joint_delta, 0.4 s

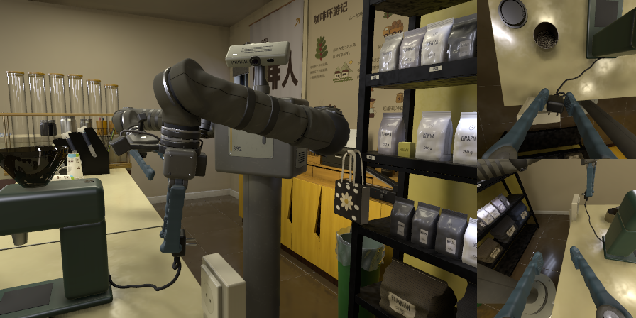R joints 114 82 -115 137 -71 43 -47, 388 -151 225, 21 80 -57, 97 -26 0, 60. L joints 86 20 -68 55 -141 123 -54, 687 152 182, 1 -15 -99, -71 -69 9, 34. Camera 1077 511 386, -86 -49 -13, -50 87 0

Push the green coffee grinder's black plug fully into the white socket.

R500500500500501500499500 L471470454409498395600466
